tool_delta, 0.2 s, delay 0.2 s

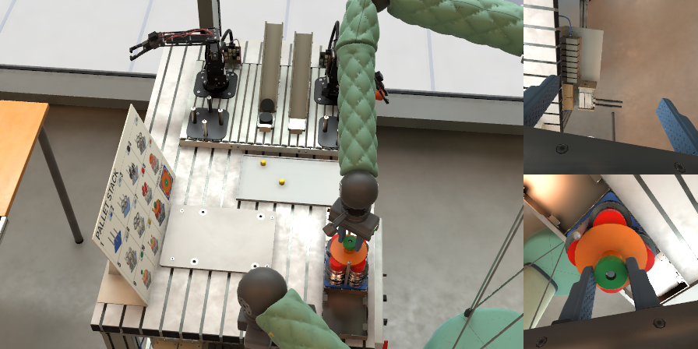R 212 1487 989, 0 100 0, -83 0 56, 35. L -2 1324 636, 0 100 0, -20 0 -98, 110. Base. Camera 1601, 0 78 63, 100 0 0

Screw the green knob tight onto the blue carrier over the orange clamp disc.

R500500501500500582465 L500500500 B500500500
